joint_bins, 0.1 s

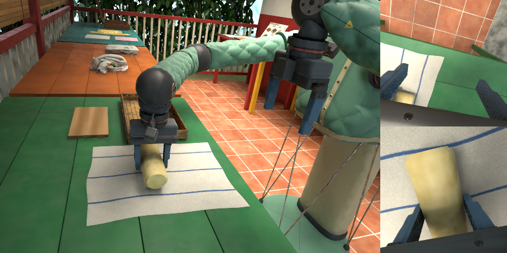R joints 81 3 -82 69 -102 93 -24, 868 199 834, 0 0 -100, 100 -4 0, 59. L joints 76 64 -55 122 96 -112 57, 626 352 1035, 0 0 -100, 0 100 0, 110. Torso joints 555. Camera 986 750 1226, -32 -84 -44, -95 31 11

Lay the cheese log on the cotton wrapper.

128 128 128 128 128 128 128 132 128 128 128 128 128 128 128 255 128
